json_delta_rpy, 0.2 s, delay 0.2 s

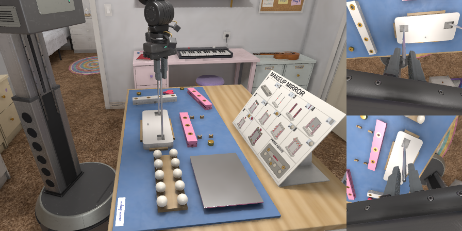R 612 -134 1105, 0 0 -100, -53 -85 -1, 17. L 530 58 1108, 0 0 -100, 10 -99 0, 17. Base. Camera 879 -897 1386, -24 84 -48, 96 28 0

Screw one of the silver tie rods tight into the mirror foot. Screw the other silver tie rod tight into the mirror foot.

{"right": {"position": {"x": 0.1, "y": -0.5, "z": 0.4}, "rotation": {"roll": -0.1, "pitch": -0.1, "yaw": 25.1}}, "left": {"position": {"x": 0.1, "y": 0.0, "z": 0.0}, "rotation": {"roll": -0.1, "pitch": 0.3, "yaw": 25.0}}}
